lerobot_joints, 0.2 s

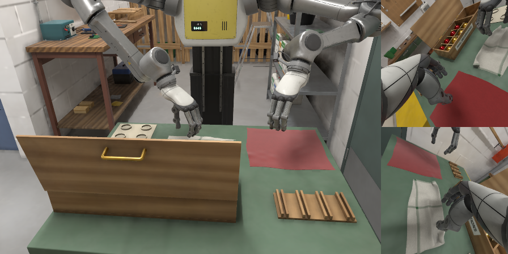R joints 93 48 -127 114 9 -19 93, 561 -53 79, 0 -1 -100, 57 82 -1, 53, tips 13 16 134, 25 85 135, 6 85 136, -11 86 132. L joints 47 71 -66 126 43 -51 48, 586 236 126, 1 0 -100, -87 49 -1, 56, tips 13 -15 134, 25 -87 135, 6 -88 135, -11 -88 132. Torso joints 786. Base. Camera 1416 73 539, -88 -12 -47, -11 99 -3
{"right_j1.pos": 92.9, "right_j2.pos": 47.8, "right_j3.pos": -126.9, "right_j4.pos": 114.0, "right_j5.pos": 8.6, "right_j6.pos": -19.3, "right_j7.pos": 93.5, "right_grip.pos": 51, "right_thumb_x.pos": 12.9, "right_thumb_y.pos": 16.2, "right_thumb_z.pos": 134.2, "right_index_x.pos": 25.1, "right_index_y.pos": 85.4, "right_index_z.pos": 135.5, "right_middle_x.pos": 6.1, "right_middle_y.pos": 85.3, "right_middle_z.pos": 135.8, "right_ring_x.pos": -11.3, "right_ring_y.pos": 86.3, "right_ring_z.pos": 131.8, "left_j1.pos": 47.5, "left_j2.pos": 71.3, "left_j3.pos": -65.6, "left_j4.pos": 126.2, "left_j5.pos": 43.3, "left_j6.pos": -50.5, "left_j7.pos": 48.5, "left_grip.pos": 54, "left_thumb_x.pos": 12.8, "left_thumb_y.pos": -15.4, "left_thumb_z.pos": 134.2, "left_index_x.pos": 24.8, "left_index_y.pos": -86.5, "left_index_z.pos": 135.2, "left_middle_x.pos": 6.3, "left_middle_y.pos": -87.7, "left_middle_z.pos": 135.1, "left_ring_x.pos": -11.4, "left_ring_y.pos": -88.3, "left_ring_z.pos": 131.7, "t1.pos": 786.1, "forward.pos": 0.0, "left.pos": 0.0, "turn_left.pos": 0.0}

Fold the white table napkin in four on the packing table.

{"right_j1.pos": 93.2, "right_j2.pos": 46.6, "right_j3.pos": -127.3, "right_j4.pos": 111.4, "right_j5.pos": 8.2, "right_j6.pos": -11.9, "right_j7.pos": 87.5, "right_grip.pos": 50, "right_thumb_x.pos": 12.8, "right_thumb_y.pos": 16.2, "right_thumb_z.pos": 134.2, "right_index_x.pos": 25.1, "right_index_y.pos": 85.1, "right_index_z.pos": 135.4, "right_middle_x.pos": 6.1, "right_middle_y.pos": 84.3, "right_middle_z.pos": 135.8, "right_ring_x.pos": -11.3, "right_ring_y.pos": 85.3, "right_ring_z.pos": 130.8, "left_j1.pos": 48.6, "left_j2.pos": 77.1, "left_j3.pos": -66.4, "left_j4.pos": 126.4, "left_j5.pos": 51.5, "left_j6.pos": -43.7, "left_j7.pos": 38.4, "left_grip.pos": 45, "left_thumb_x.pos": 12.8, "left_thumb_y.pos": -24.4, "left_thumb_z.pos": 133.2, "left_index_x.pos": 24.8, "left_index_y.pos": -81.5, "left_index_z.pos": 135.2, "left_middle_x.pos": 6.3, "left_middle_y.pos": -84.7, "left_middle_z.pos": 135.0, "left_ring_x.pos": -11.4, "left_ring_y.pos": -86.3, "left_ring_z.pos": 131.7, "t1.pos": 785.4, "forward.pos": 0.0, "left.pos": 0.0, "turn_left.pos": 0.0}
